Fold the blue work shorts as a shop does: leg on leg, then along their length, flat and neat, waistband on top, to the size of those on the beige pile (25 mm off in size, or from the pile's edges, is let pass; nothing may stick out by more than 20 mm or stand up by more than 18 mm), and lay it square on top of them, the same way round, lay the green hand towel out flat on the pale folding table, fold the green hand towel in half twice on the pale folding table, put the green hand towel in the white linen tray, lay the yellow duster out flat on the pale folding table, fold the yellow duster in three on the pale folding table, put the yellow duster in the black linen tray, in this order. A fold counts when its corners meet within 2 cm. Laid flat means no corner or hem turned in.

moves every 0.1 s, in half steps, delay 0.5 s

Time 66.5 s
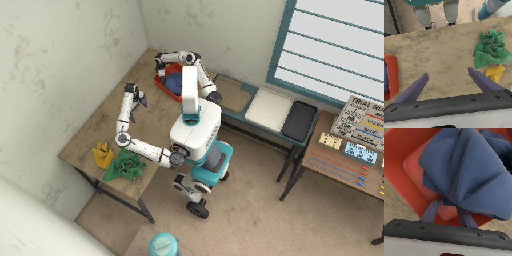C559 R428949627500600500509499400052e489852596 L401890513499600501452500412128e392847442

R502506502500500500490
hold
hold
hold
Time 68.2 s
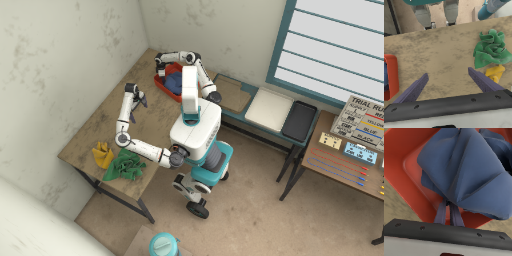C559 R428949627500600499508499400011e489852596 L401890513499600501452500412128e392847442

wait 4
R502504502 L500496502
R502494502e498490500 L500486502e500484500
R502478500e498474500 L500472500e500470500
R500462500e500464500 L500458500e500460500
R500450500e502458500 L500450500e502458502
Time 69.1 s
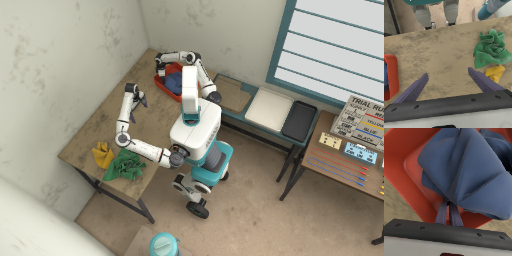C559 R427949628500600500508500400008e489852596 L401890513499600501452500412128e392847442

R500454502500500500500e500460500 L500456500e500460502
R500462500e498462500 L500464500e498462500
R500460500500500500490e498460500 L498462500e500460500
R500460500e500462500 L498462500e500462500
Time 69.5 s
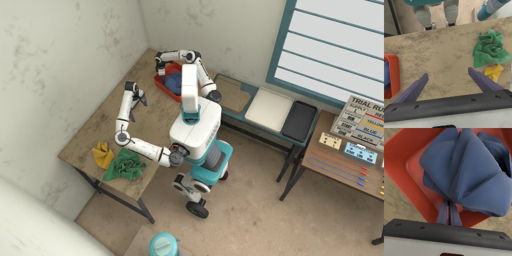C559 R428944627501600500508500400004e489847596 L401885513499600501452500412128e392842442

R500462500e500464500 L500462500e500462500
R500464500e498464500 L500464500e500462500
R500464500e498464500 L500464500e500462500
R500464500e498464500 L500464500e500464500
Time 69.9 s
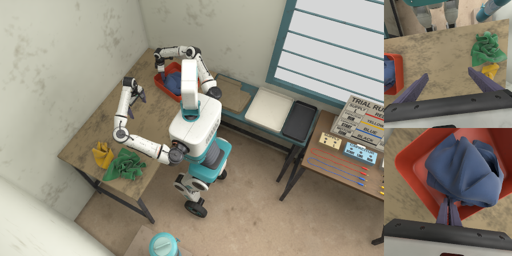C559 R428934628501600500508500400004e489838596 L401875513499600501452500412128e392833442

R500462500e498464500 L500464500e498464500
R500464500e498464500 L500466500e498464498
R500472500e496468501 L500472500e497466496
R500486500e496480501 L500486500e498478498
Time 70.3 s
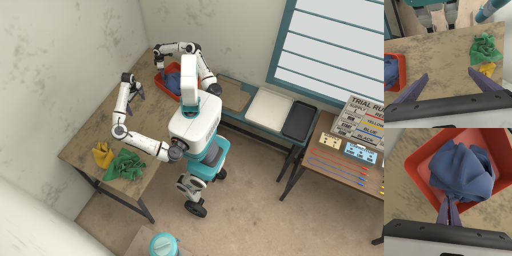C559 R428926628501600500508500400004e489830596 L400867513499600500452500412128e393824442

hold
L500500500
hold
hold
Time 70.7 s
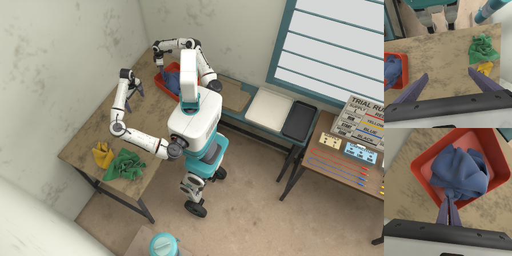C559 R428919628501600500508500400004e489822596 L401860513499600501452500412128e392817442

hold
R500498500
R502488500500498502500 L500500498502498500500
R512460496503490508500 L497500492506492499500e496492474
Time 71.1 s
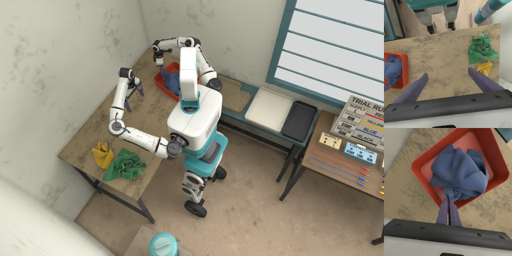C559 R428919628501600500509500400004e489821596 L401859513499600500452500412128e392816442

R519434495506482511500 L494500489512486498500e494486458
R519424493506478513500 L494498485514484498500
R519424495506480513500 L492498485514484496500
R520424497508480513500 L490498487514484496500
R518422495508478513500 L490498487512484498500
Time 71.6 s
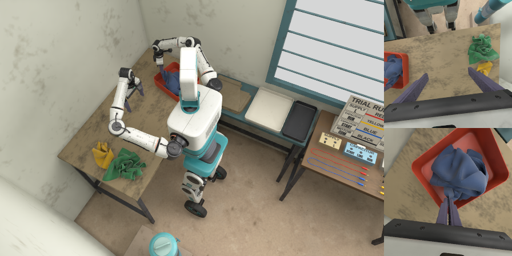C559 R428917628499600501510501401004e493818597 L400859513499600502453501412128e392815440

R517420493506478513500 L492498485512484498500
R515420494506480513500 L492498485514484496500
R513422494508480513500 L490498485514482496500
R513422494508480513500 L489498483512482498500
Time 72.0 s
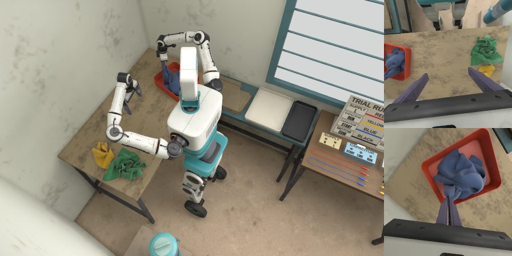C559 R432901627488599505524508403004e509809597 L399859510500599512464511407128e390816430

R511420494506480515500 L489498483512484498500
R510418497506478515500 L488498486514484498500
R507416495508478513500 L487496484514484498500
R505414493508480515500 L487496482514484496500
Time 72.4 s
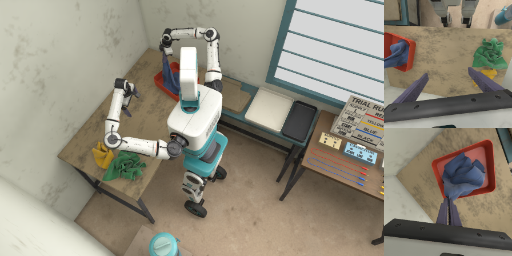C559 R436883626476597508538517409004e524806596 L397859507500598521476521405128e388818420

R503414493505484518500 L487496482515482490500
R503414495503488520500 L489496481516482485500
R501412496504490524500 L489494481518482485500
R503410495502490524500 L489494481518482487500
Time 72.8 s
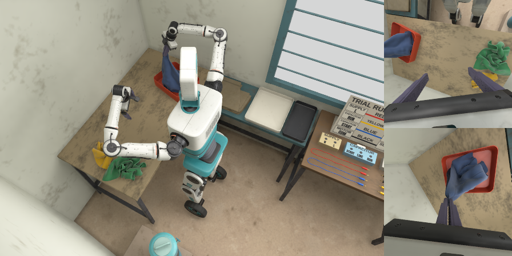C559 R438866625464593509550527417004e535807595 L394858503498595531489531405128e388821411

R505406495502488524500 L489494479518482485500
R503406493501488522500 L489494479518482485500
R501408494503490522500 L487492478518480485500
R499410494504490524500 L487492478518480485500
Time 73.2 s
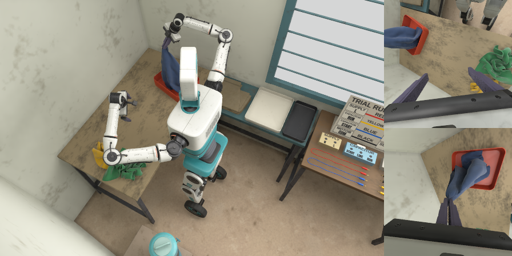C559 R439847623450586508554538425004e542809594 L391857499500591542504542409128e390825400

R499410496502488524500 L489492479518482485500
R499412496502488524500 L489492481518482485500
R499414496504490524500 L487492484518482485500
R498414498504490524500 L487492484518482483500
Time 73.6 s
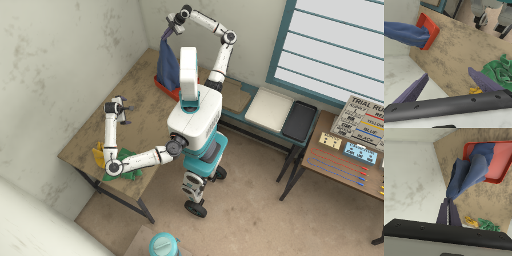C559 R439827622436576504553548430004e545809593 L389856495503584554521553418128e393831388

R498416498501492520500 L491492483515484482500
R495418497498496514500 L494494485513488478500
R495412495500498514500 L494494487513490476500
R495410495500496514500 L492492487513488476500
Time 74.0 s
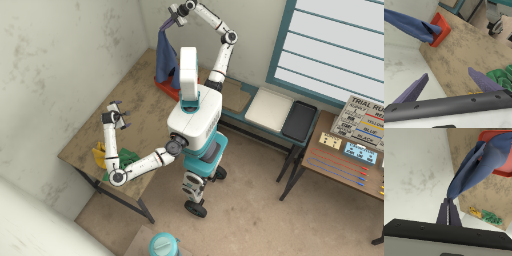C559 R439808621423564499549558435004e545808593 L386854491503575566539560430128e399835378

R497410494498496514500 L494492487513488478500
R495414493498498514500 L494492487513488478500
R493418491500498514500 L494494487513488476500
R493424491500496514500e460480490 L494492489513490476500
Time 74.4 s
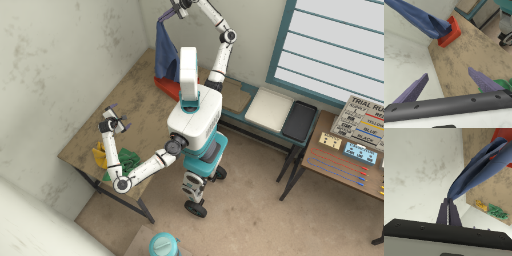C559 R439790621416554495544564437004e541802590 L384853487506567574555560442128e403838371

R493434491500496514500 L495492491513490478500
R493448493498498514500e476496500 L495492493513488478500
R494460489498498514500 L495492493513488476500
R494474489500496514500 L495492493513490478494
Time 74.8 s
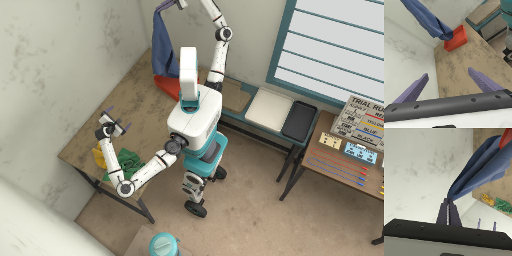C559 R438771619411545492540567438004e533793587 L383851484510558581570554453128e408840366

R492486485499496508500 L497494492510494482500
R491494481497498505500 L499494494506498485487
R486498476 L499496494504498487500
R484498472498498502500 L499496494504498487494
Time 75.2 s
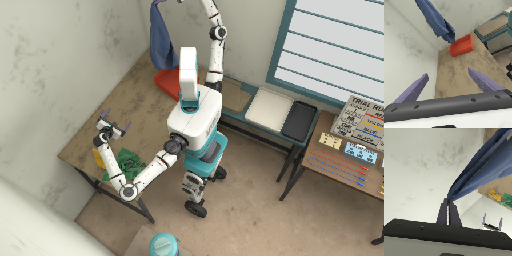C559 R436758617407536490535571438004e527792586 L381849482512548587583544465128e412842363

R481498464496498503500 L499496494506500487500
R478498459496498503500 L497496494506500487493
R477498455498498502500 L497494494506498487500
R475498451498498502500 L499494494504498487494
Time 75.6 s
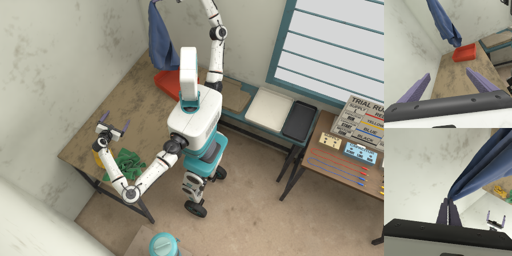C559 R434756614406531487532572438004e529793587 L381848481514540590589534471115e414842361

R470496448496498503500 L499496494504500487500
R467496444496498503500e496500501 L497496494506500487493
R465496439498498502500 L497496496506498485500
R464498437498498502500 L497494496506498485494
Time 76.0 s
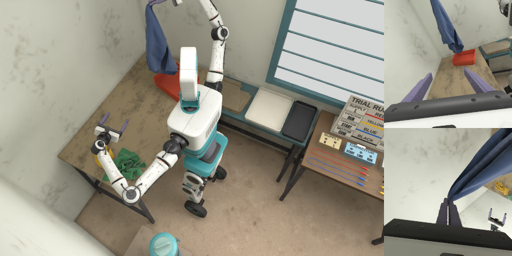C559 R429756606406530486532571437004e531794587 L380847480517535592593527473102e415842361

R464496433496496503500 L499494496506498487500
R461496429 L499496496504498487493
R459498425496498503500 L500496498504500487500
R456500424 L500496498506500487494
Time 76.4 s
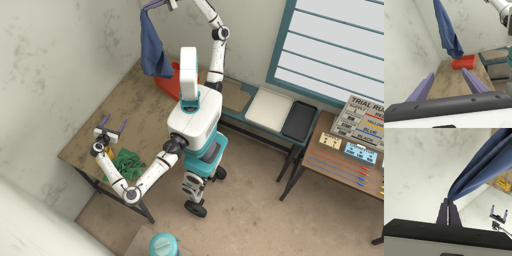C559 R422755594406529484532570436004e531793586 L380846479520530594595518474089e415843360

R456498424498498502500e476486489 L500496498506498487500
R462498433498498502500 L500496498504498489500
R478498463
R494498489
